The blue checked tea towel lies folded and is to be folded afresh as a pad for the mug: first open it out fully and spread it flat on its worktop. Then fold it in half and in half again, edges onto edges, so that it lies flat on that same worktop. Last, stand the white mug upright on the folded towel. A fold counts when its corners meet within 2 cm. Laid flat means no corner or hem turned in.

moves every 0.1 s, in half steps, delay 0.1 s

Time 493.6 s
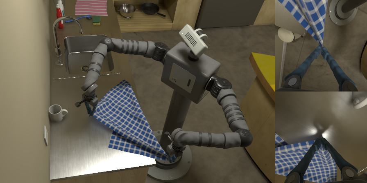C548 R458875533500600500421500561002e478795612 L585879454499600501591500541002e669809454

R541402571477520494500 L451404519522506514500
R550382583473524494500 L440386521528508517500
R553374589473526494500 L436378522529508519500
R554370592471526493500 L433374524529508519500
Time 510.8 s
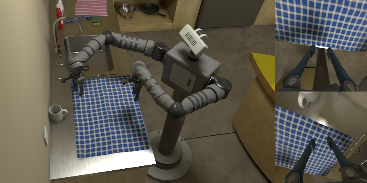C548 R435862561500600501436500577044e477800636 L529856556500600500480500598044e582809495

R526496371498582502500
R521498402498562502500
R513498443498536500500
hold
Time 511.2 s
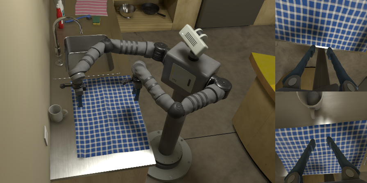C548 R440861539500600500478500598044e476801614 L529856556500600500480500598044e582809495

hold
hold
hold
R498512502 L502514502
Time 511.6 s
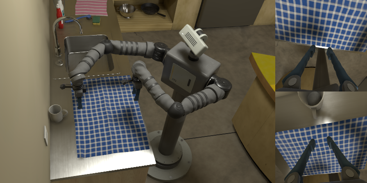C548 R440861538500600500480500598044e476801613 L529856556500600500480500598044e582809494

R496526501 L502532502
R491550503 L505560505
R490568502 L505584505
R488582502500500502500 L509602506
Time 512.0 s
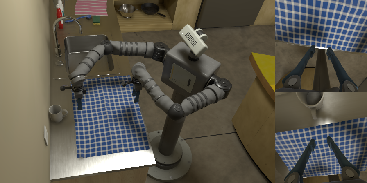C548 R439867539500600500480500598044e476804613 L529864557500600500480500598044e582814494

R490590502 L509610506e509582497
R490588502 L507604505
R491580503 L505594505502502500500
R496564501 L503574505
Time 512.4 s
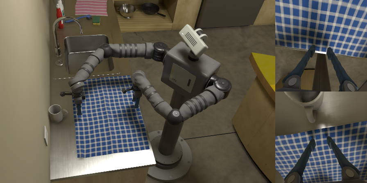C548 R437880539500600500480500598044e476810613 L531879558500600500480500598044e583824494

R498548500 L504554503
R500532500 L502534500500500500500
R500520500 L500518500
hold
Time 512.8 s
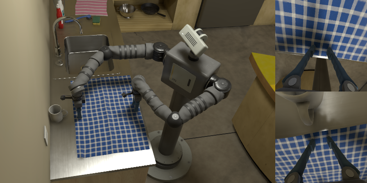C548 R437888539500600500480500598044e476815613 L531888558500600500481500598044e585831494

L500504500
hold
hold
R500506502502502498500 L500506498
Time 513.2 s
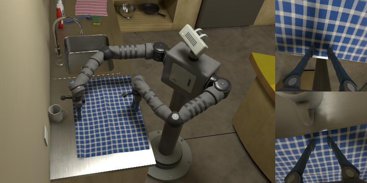C548 R437888539499600500480500598044e476815613 L531888558500600500481500598044e584831494

R502506502502502498490 L500506498500500500490
R502508502502502498490 L500508498500500500490
R504508503502500500490 L502508498500500500490
R506508503 L504508499500500500490
